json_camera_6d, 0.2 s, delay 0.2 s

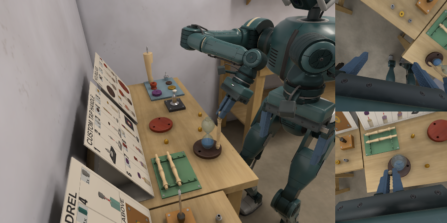R 188 7 782, -45 83 32, -28 -47 84, 8. L 272 74 503, 7 86 51, -57 -39 72, 110. Base. Camera 1423, -7 -85 -52
{"right": {"position": [0.188, 0.007, 0.782], "rotation": [-0.850, -0.284, -0.444, -0.278, -0.474, 0.835], "gripper": 0.008}, "left": {"position": [0.272, 0.074, 0.503], "rotation": [-0.821, 0.339, -0.459, -0.567, -0.392, 0.725], "gripper": 0.110}, "base": [0.000, 0.000, 0.000]}

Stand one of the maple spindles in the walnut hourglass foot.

{"right": {"position": [0.189, 0.014, 0.787], "rotation": [-0.850, -0.284, -0.444, -0.278, -0.474, 0.836], "gripper": 0.000}, "left": {"position": [0.272, 0.074, 0.503], "rotation": [-0.821, 0.339, -0.459, -0.567, -0.392, 0.725], "gripper": 0.110}, "base": [0.000, 0.000, 0.000]}
